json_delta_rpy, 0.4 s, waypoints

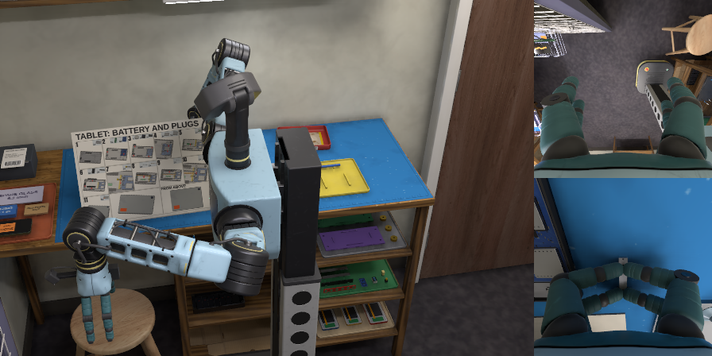R 111 -578 847, 0 0 -100, -100 -2 0, 0, tips 19 -7 109, 19 7 108, -19 7 109, -19 -7 109. L 387 409 1189, 0 0 -100, 0 -100 0, 112, tips 19 66 131, 19 -66 131, -19 -66 131, -19 66 131. Base. Camera 207 1409 2227, -13 -80 -59, -99 16 1

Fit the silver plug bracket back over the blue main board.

{"right": {"position": {"x": -0.2, "y": -0.8, "z": 3.7}, "thumb": {"thumb_x": 0.0, "thumb_y": 2.7, "thumb_z": -1.1}, "index": {"index_x": 0.0, "index_y": -5.0, "index_z": -3.7}, "middle": {"middle_x": 0.0, "middle_y": -4.7, "middle_z": -3.2}, "ring": {"ring_x": 0.0, "ring_y": 4.4, "ring_z": -3.5}}, "left": {"position": {"x": -0.1, "y": -0.2, "z": 0.2}}, "base": {"forward": 0.1, "left": -0.2, "turn_left": 0.0}}
